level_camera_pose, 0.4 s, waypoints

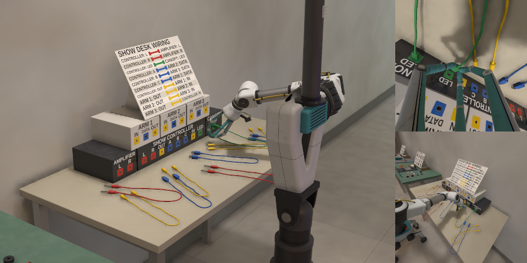R 74 901 2354, -50 81 31, -52 0 -85, 9, tips 0 -21 198, -3 2 198, -9 1 202. Base. Camera 940, 0 35 94, 100 -1 0
R519725839450581531448500415009t500500500i500500500m500500500 B500500500

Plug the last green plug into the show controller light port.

R517725840450581531448500415030t500519494i477483487m535484482
